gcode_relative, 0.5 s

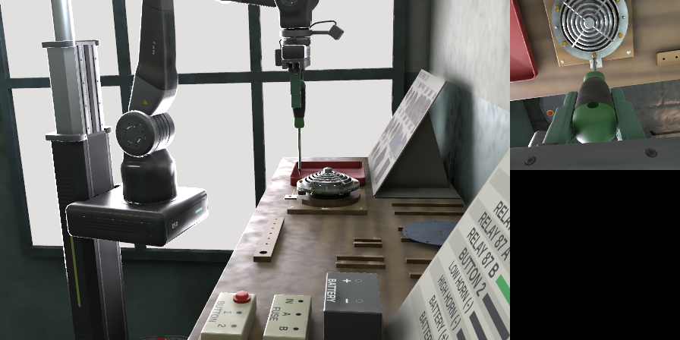R 502 -64 234, 0 0 -100, 18 -98 0, 31. Base. Camera 893 -1253 378, -38 90 -23, 93 38 -4

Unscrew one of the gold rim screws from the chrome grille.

G91 G1 X1.4 Y2.1 Z2.7 A-0.2 B0.0 C-59.2 S21.4
